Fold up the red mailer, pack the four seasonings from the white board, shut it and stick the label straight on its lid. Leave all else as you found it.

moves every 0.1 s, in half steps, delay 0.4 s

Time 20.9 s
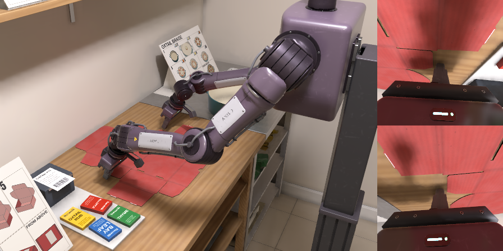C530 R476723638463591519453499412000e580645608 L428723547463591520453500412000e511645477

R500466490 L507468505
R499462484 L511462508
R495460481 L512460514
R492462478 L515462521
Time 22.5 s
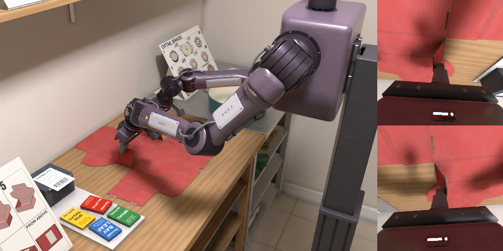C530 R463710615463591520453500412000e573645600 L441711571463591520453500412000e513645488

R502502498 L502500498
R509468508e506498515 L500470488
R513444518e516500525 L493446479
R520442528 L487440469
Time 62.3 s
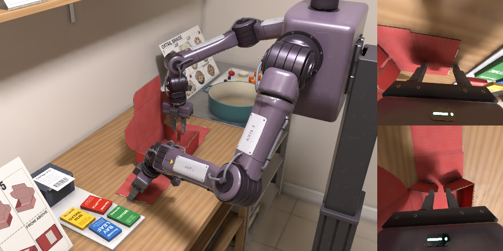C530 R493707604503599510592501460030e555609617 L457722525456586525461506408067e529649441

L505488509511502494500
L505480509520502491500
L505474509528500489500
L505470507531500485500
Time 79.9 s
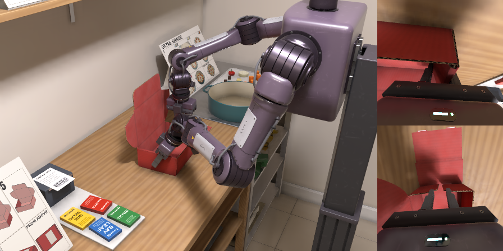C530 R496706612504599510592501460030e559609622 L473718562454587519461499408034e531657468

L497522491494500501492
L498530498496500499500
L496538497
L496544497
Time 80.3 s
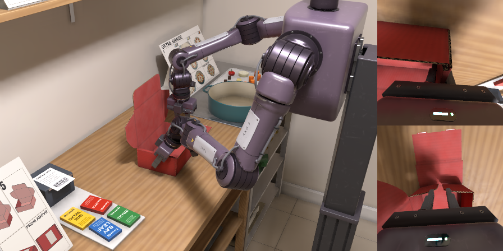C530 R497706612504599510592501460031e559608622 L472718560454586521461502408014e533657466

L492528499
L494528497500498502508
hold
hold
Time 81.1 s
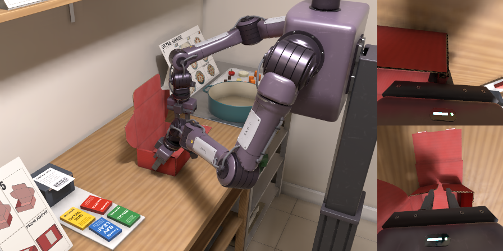C530 R497706612504599510592501460031e559609621 L472720559455587520460501408016e533657468

hold
L492512499
hold
L494512499
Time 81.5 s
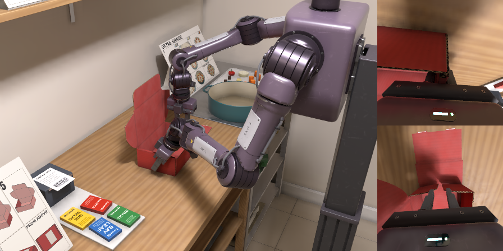C530 R497706612504599510592500460031e559609621 L472720559456588519460500408020e533657468

R506506499500502500500 L494512499500500502487
R515474505500508502500e518484523 L493512503
R528442513495516507500e540456551 L493510507501502504500
R551442525474524512500e588462578
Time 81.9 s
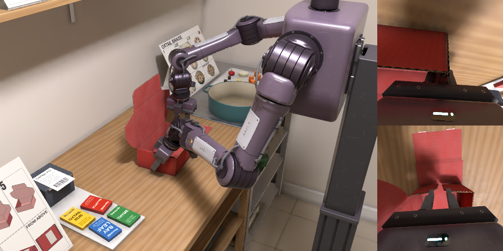C530 R497706612504599510592500460031e559609621 L471720559455587519461500408020e532657467

R570464532451530516534
R557480534441534514500
R532486528438534508500
R510492522439538502500 L500510498500500502497
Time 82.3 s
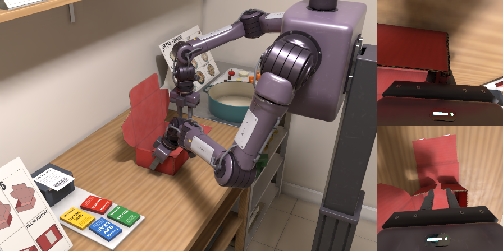C530 R502697615500600502587501450032e569602633 L470720561455587520460501409010e532657468

R501494520444544497500
R498496524453552492500
R499498532462558487500
R498500536476564486500
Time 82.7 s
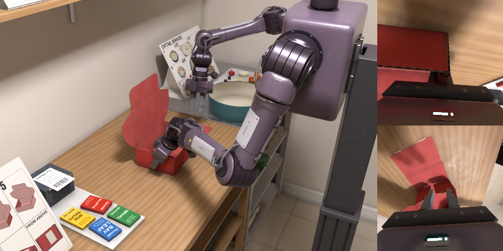C530 R511694622490592463573482434034e586604641 L470720561455587520459500409010e532657468

R498504538490568486500
R498506538502568488500 L500508498502500502500
R496510538512570492500 L500508498504500501500
R495524540523568496500e571506502
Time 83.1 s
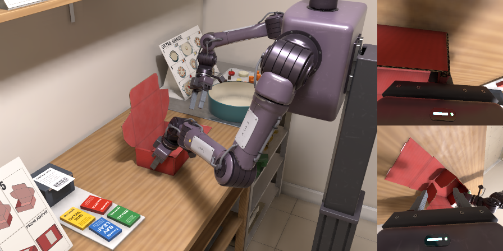C530 R510694630473577443533452419066e592611641 L470720561455587520459500409010e532657468

R499542540531562499500e553510497 L500506498504500501500
R499568530538548504500e530522491
R501584520542534505500 L500506498506498501500
R503558509528518503500
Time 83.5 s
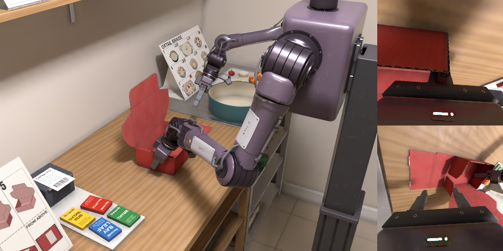C530 R509697639454583470484458410066e609613642 L470720561456587521459501409010e533657468

R502520500510506500500 L500506498
L500506498502500502500
hold
hold
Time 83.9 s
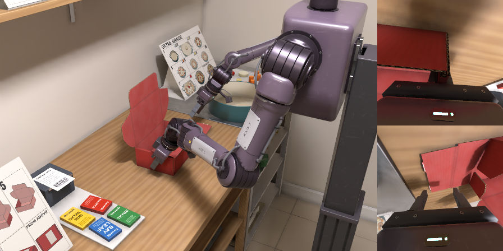C530 R509711644448585503461479411066e614617641 L470720560456587522460503409010e533658467

hold
R499498494
hold
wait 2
R500512500495500503500
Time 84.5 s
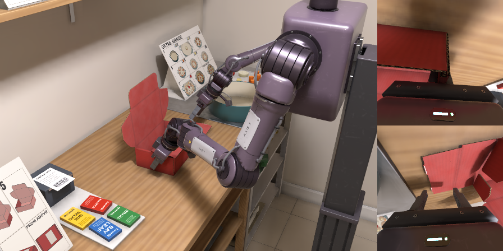C530 R509712645448585505460481411066e613619640 L470720560456587522460503409010e533658467

R500526502491502507500 L500506498504500501500
R500528498489502504500
R499522496491500505500 L500506498504500501500
R497516491
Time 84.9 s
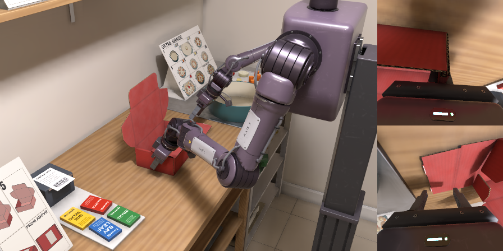C530 R509712644448585505460480411066e613619640 L470720560456587522460503409010e533658467

R496512487
R492508485
R493502483
R494488485496500501500
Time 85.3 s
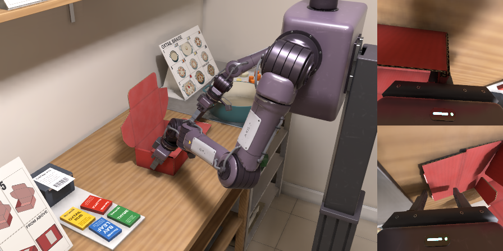C530 R509718645445583499460473413066e613622639 L470720560457587524460505409010e534658467

R496476487493500503500
R495470483
R493468479 L500506498502500502500
R490468474
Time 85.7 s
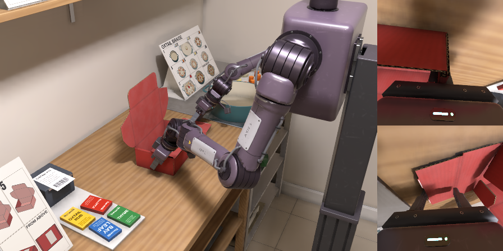C530 R507719642444583499460472413067e612623638 L470720560457587524460505409010e534658467

R487468469500498498500 L502506500499500504500
R486470465505498497500
R484474463507500497500 L502506500502500502500
R484478463507500497500 L502506500502500502500
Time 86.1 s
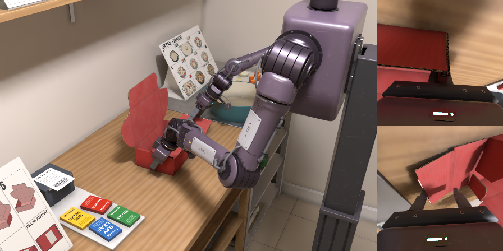C530 R507713641444583498459471413067e613621639 L470720560457587523459504409010e534658467

R484484465509498495470 L502506500499500504500
R484490465513498494500e470504497
R485496467513500494500
R488506474
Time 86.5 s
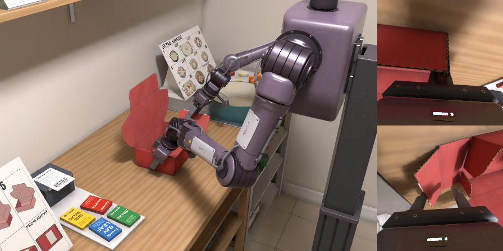C530 R504707634446584503459477412066e612620639 L470720560456587521460501409010e533658468

R492518478500500500500
R490526476496500501500 L502506500499500504500
R490528476496498501492
R511516518504498499500
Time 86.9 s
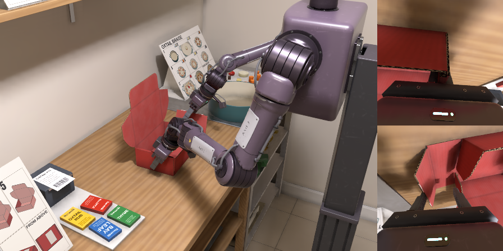C530 R501706628449586510458485410052e607622638 L470720560455587520459500409010e532657468

R530500560511500496500
R526496551
R509498518502500498500
hold
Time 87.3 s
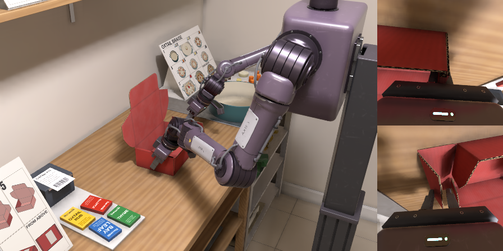C530 R500711625449586508459484410030e605624637 L470720560455587520459500409010e532657468

R499498496502500500470
hold
R500498498
hold
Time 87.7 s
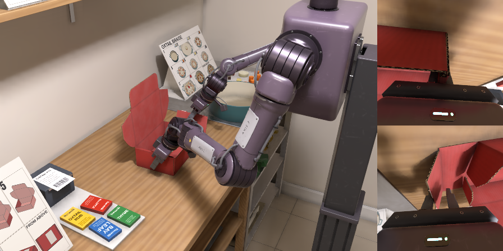C530 R504711634451586512458489410030e608622638 L470720560455587520459500409010e532657468

hold
hold
hold
hold
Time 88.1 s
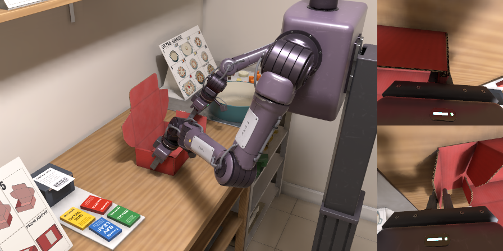C530 R504711634451586513458490410007e608622638 L470720560455587520459500409010e532657468

R500480498509502495500
R497460491515502492500
R493450483520500491500e471490503
R487448471522500490500
R480450460522500488500
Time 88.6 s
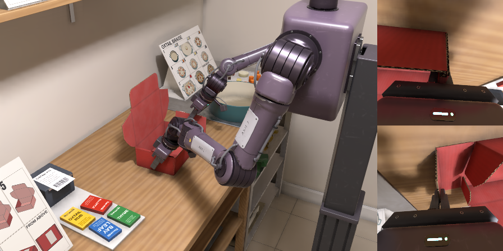C530 R503710633451586513459490410003e608622638 L470720561455587520459500409010e532657468

R478454450522500490500
R475462443522500490500
R473470443520500491540
R482482460511500496540
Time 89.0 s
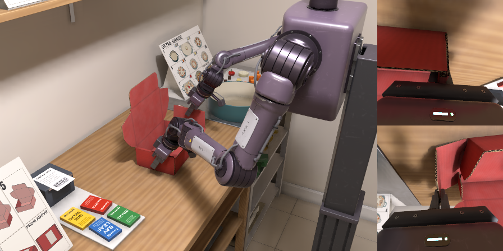C530 R501699627458586528458510410003e600622637 L471720561455587521459500409010e532657468

R495492483502500500540
R501498494498500502540
R502500498500500502540
R500500498500500502540
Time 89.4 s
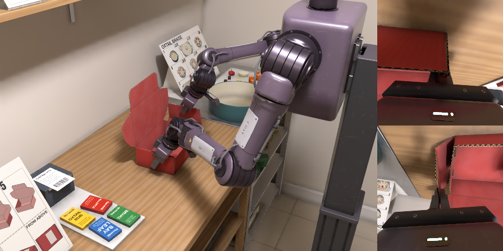C530 R496693618464584540459525412003e588626632 L471720561455587520459500409010e532657468

R499498496500500500527
R501498496
hold
hold
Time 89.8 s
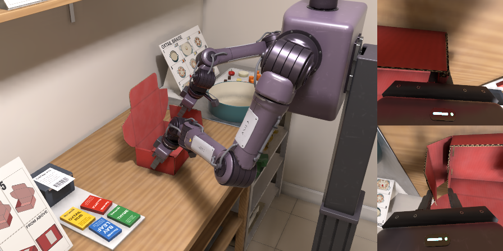C530 R496692617463584540459524412043e586626631 L470720561455587520460500409010e532657468

R504498503496500499500
R519488530478506496500e521482520
R537480559463510494500
R544478576460510497500
